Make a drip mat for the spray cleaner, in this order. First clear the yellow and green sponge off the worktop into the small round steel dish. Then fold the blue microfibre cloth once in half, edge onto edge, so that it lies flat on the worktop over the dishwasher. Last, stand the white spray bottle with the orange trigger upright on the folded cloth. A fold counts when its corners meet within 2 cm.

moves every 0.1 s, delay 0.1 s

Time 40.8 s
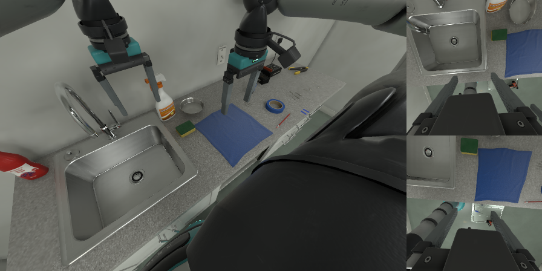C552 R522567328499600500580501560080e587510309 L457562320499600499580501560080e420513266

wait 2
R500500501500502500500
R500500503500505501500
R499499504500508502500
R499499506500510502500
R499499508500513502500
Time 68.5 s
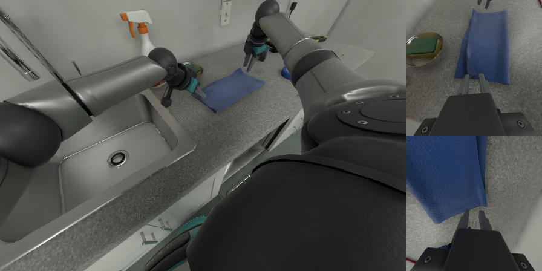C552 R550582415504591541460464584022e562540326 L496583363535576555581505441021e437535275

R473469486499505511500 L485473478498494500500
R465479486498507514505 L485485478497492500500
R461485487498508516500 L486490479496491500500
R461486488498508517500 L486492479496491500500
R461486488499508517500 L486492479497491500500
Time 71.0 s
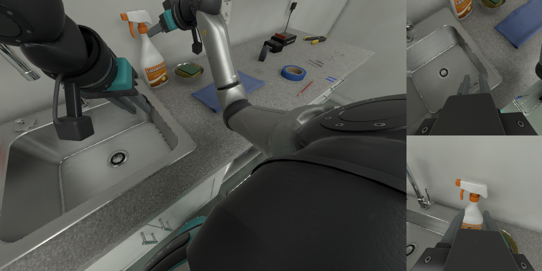C552 R457540389430539560564499577045e524568319 L461557311496589545599499511021e405508250

hold
hold
hold
R493505504
R486511510
R480513514
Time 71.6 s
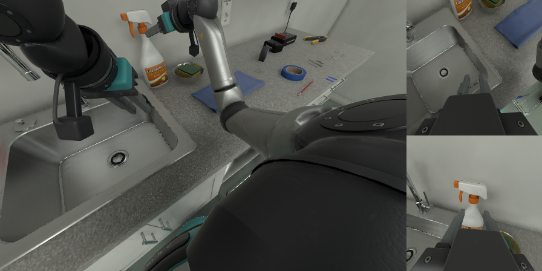C552 R455541391430537560565500576045e521569318 L461557311496589545599499510021e405508250

R479513516
R479512518
R480511519
R482509516500501500500
R486507512
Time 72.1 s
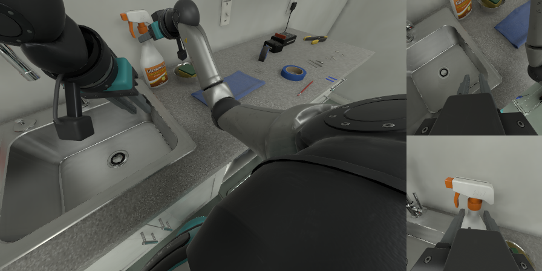C552 R444548400430538560565500576045e515565318 L461557311496589545599499510021e405508250

R493504506
hold
R500500500
R500500500500500500460
R500500500500500500460
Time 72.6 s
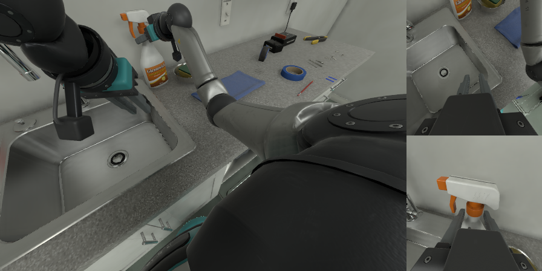C552 R440550403430538561566500575045e512563319 L461557311496589545599499510021e405508250

R500500500500500500461
hold
hold
hold
R501489500
R502476500
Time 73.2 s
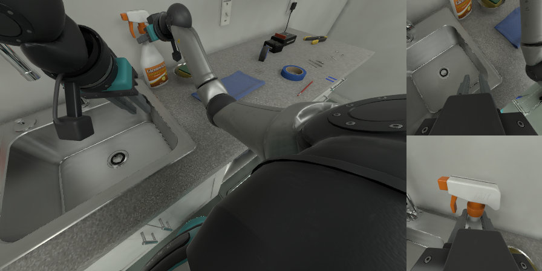C552 R440550403430538561566500575030e512563319 L461557311496589545599499510021e405508250

R504457500
R509449498502502501500
R524459497501505501500 L500500499
R539475496501508501500
R550489496501510501500e513514497
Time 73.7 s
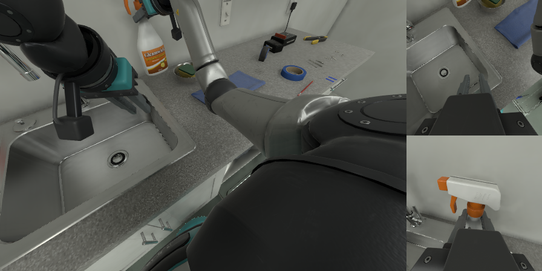C552 R445533402432538563568500573030e511555323 L461557311496589545599499510021e405508250

R553496495501510501500e509518493
R553500494500510501500e509518492
R553500495500511500500e512516493
R554499495501511500500e513514494
R553500495501511500500e514513495
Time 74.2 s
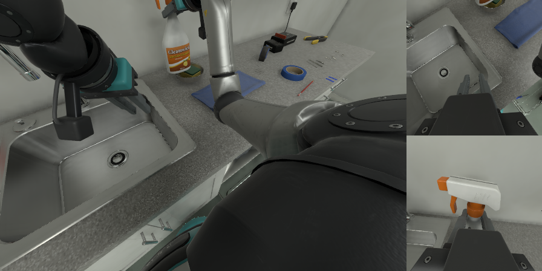C552 R472531400445538574581500559030e518563320 L461557311496589545599499510021e405508250

R553500495501511501500e515511495
R554500495500511501500e517509496
R555499495500511500500e518508497
R554500495501511500500
R554501495501511500500
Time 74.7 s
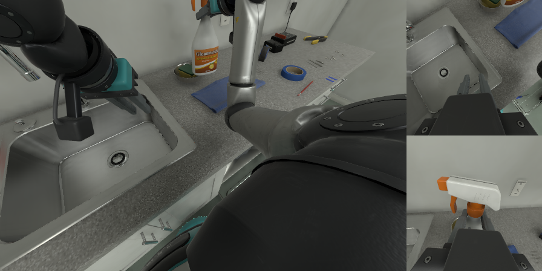C552 R501531398461538584591500542030e526568318 L461557311496589545599499510021e405508250

R551504495500510500500
R539512496500508500500
R525521497501505500500
R512523498
R504519499500501500500
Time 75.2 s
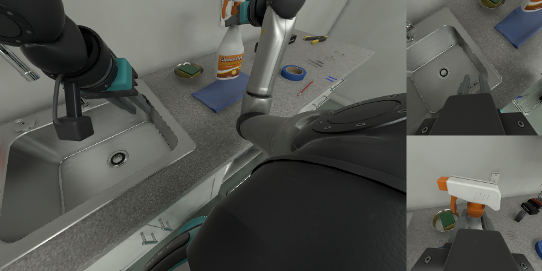C552 R524537396475537589596500527030e534575314 L461557311496589545599499510021e405508250

R500510499
hold
hold
hold
hold
hold
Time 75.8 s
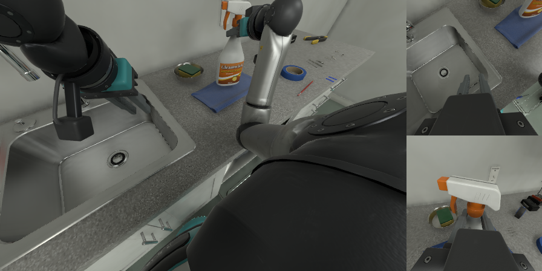C552 R525543396476538589596500526030e534578310 L461557311496589545599499510021e405508250

R500497499
hold
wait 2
R500503499
R500509499
R500512499
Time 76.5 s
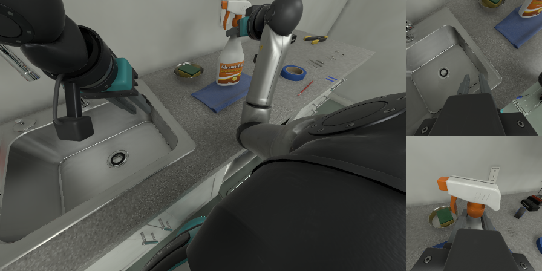C552 R525543396476538589596500526030e534579310 L461557311496589545599499510021e405508250

R500511499500500500516
hold
hold
R500503500
hold
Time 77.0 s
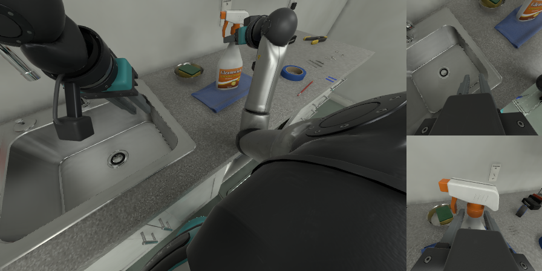C552 R525547396476537590596500527046e534581307 L461557311496589545599499510021e405508250

hold
hold
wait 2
R500501500
R500501501
hold
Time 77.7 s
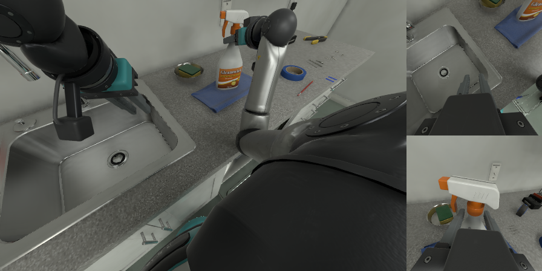C552 R525548396476538589596500527046e534581306 L461557311496589545599499510021e405508250

hold
hold
R502499491
R504498482
R506498476
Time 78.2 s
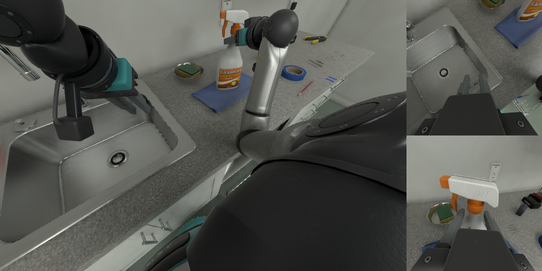C552 R526548393476538589596500526046e534582306 L461557311496589545599499510021e405508250

R508498472e507507490
R509498464e509509488
R501501501500500500500 L502500501
hold
hold
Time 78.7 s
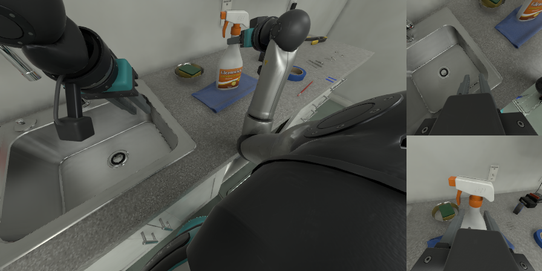C552 R527545388476536590597499526046e535583304 L461557311496589545599499510021e405508251

R501503502499500500500
hold
R501500502500500500500
R501496501
R501493501
R500491500
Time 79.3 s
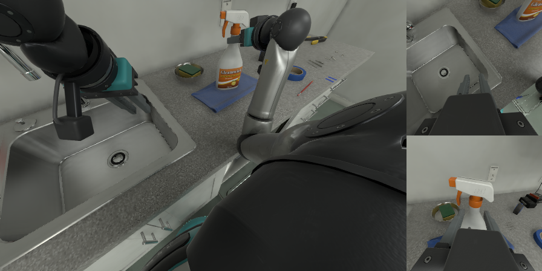C552 R527544388476536590597500526046e535583305 L461557311496589545599499510021e405508250

hold
hold
hold
hold
hold
L500499500
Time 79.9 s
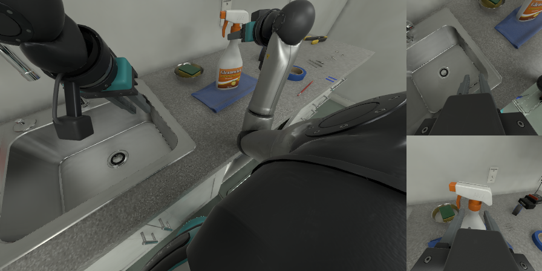C552 R527542388476536590597500526046e535581307 L461557311496589545599499510021e405508250

Re500499496 L500495500e500495500
Re499497492 L500491500e500491500
Re499495489 L500489500e500488500
R500501500e498495487 L500487500e500486500
Re498493485 L500484500e500484500
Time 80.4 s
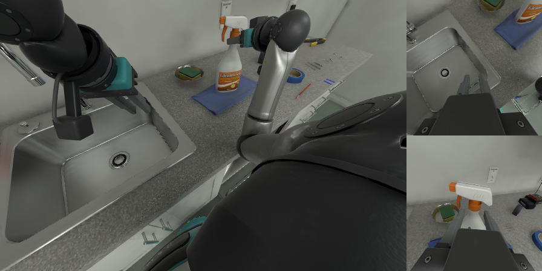C552 R527546387476536590596499526046e534584304 L461557311496589545599499510021e405509250

Re498491484 L500481500e500482500
Re498490483 L500480500e500480500
R499501501e498489483 L500480500e500479500
R499500501e498488483 L500480500e500479500
Re499488484 L500481500e500481500
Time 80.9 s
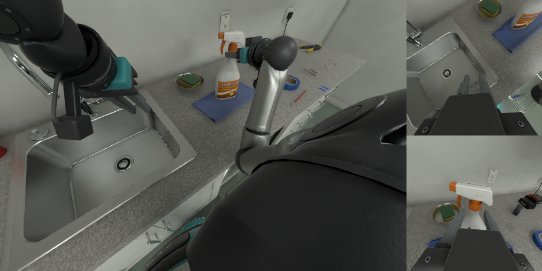C552 R527557388476536590597499526046e533590295 L461557311496589545599499510021e405509250

Re499489486 L500483500e500482500
Re498490488 L500484500e500484500
Re499490490 L500486500e500486500
R500499500e499492492 L500489500e500489500
Re499494495 L500493500e500493500
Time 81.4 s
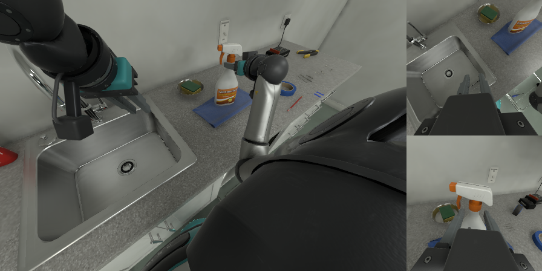C552 R527566387476536590597499526046e533593288 L461557311496589545599499510021e405508250

L500496500
hold
hold
hold
R500499499
R502497492e493500497
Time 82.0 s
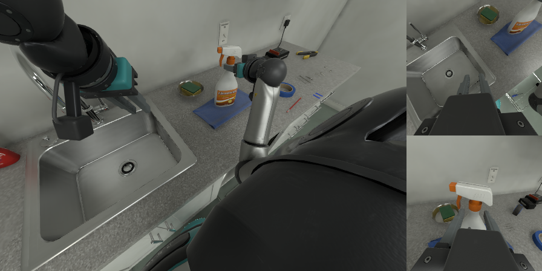C552 R527567387476536590597499526046e533593287 L461557311496589545599499510021e405508250

R505495484e488501494
R510493478e495502493
R515493476e506503492
R521492476
R525491477
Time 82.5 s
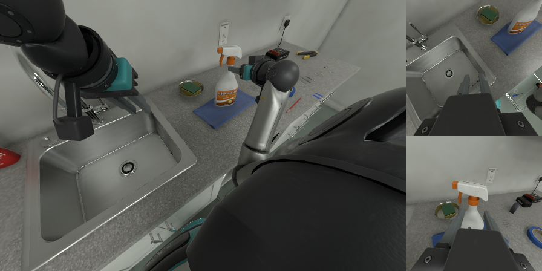C552 R532564379476536590597499526046e531594284 L461557311496589545599499510021e405508250

R521492482
R514495488
R507497494
hold
hold
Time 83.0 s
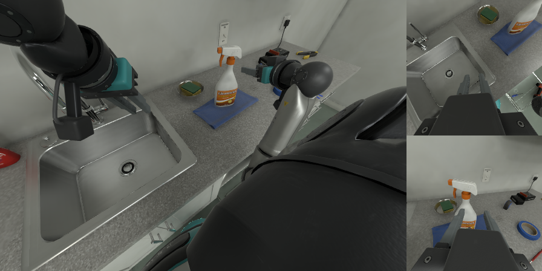C552 R541561370476536590597499526046e537594282 L461557311496589545599499510021e405508250

hold
hold
hold
hold
hold
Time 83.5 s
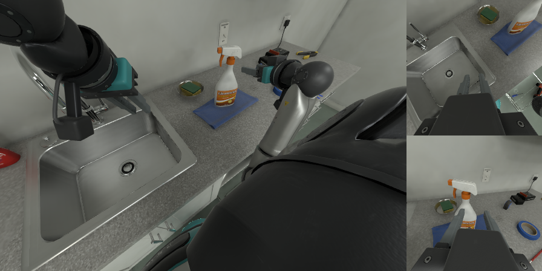C552 R541561370476536590597499526046e537594282 L461557311496589545599499510021e405508250

hold
hold
hold
hold
hold
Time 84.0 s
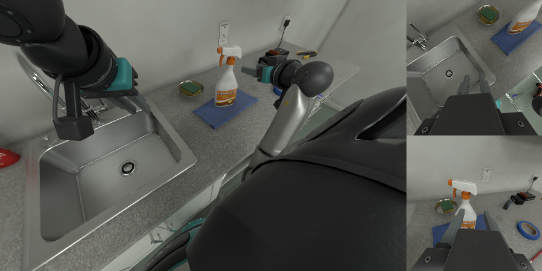C552 R541561370476536590597499526046e537594282 L461557311496589545599499510021e405508250

done
